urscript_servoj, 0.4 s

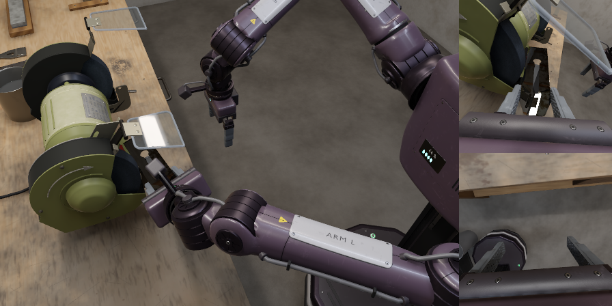R joints -29 131 14 102 -60 29 126, 463 -404 41, 0 0 -100, 0 -100 0, 110. L joints 101 2 -102 49 -26 39 96, 661 -191 167, 11 -85 -52, -96 -22 17, 51. Torso joints 587. Camera 702 280 796, -23 -60 -77, -93 36 0
servoj([-0.5123, 2.2888, 0.2378, 1.7871, -1.0418, 0.5119, 2.2068]) # right
rq_move(0) # right
servoj([1.7542, 0.0407, -1.7878, 0.8568, -0.4475, 0.6865, 1.6773]) # left
rq_move(138) # left
set_torso([0.587])

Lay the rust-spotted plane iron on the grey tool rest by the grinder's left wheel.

servoj([1.7491, 0.0455, -1.7853, 0.8621, -0.4459, 0.6827, 1.6724]) # left
rq_move(161) # left
